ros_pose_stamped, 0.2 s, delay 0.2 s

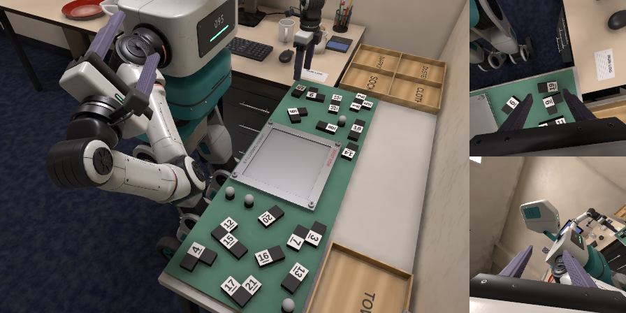R 186 -355 511, -37 92 13, 39 28 -87, 78. L 310 324 109, 0 -1 -100, 10 100 0, 79. Base. Camera 586 -760 788, -32 62 -72, 89 45 -1
right_pose: {position: {x: 0.1861, y: -0.3547, z: 0.5112}, orientation: {x: -0.598, y: -0.277, z: -0.042, w: 0.751}}
right_gripper: {position: 0.0785}
left_pose: {position: {x: 0.3101, y: 0.3242, z: 0.1086}, orientation: {x: 0.049, y: 0.999, z: -0.002, w: 0.001}}
left_gripper: {position: 0.0787}
base: {forward: 0.0000, left: 0.0000, turn_left: 0.000}

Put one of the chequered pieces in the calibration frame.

right_pose: {position: {x: 0.2578, y: -0.3357, z: 0.4696}, orientation: {x: -0.690, y: -0.185, z: -0.069, w: 0.696}}
left_pose: {position: {x: 0.3098, y: 0.3241, z: 0.1081}, orientation: {x: 0.049, y: 0.999, z: -0.002, w: 0.001}}
base: {forward: -0.0001, left: 0.0000, turn_left: 0.000}
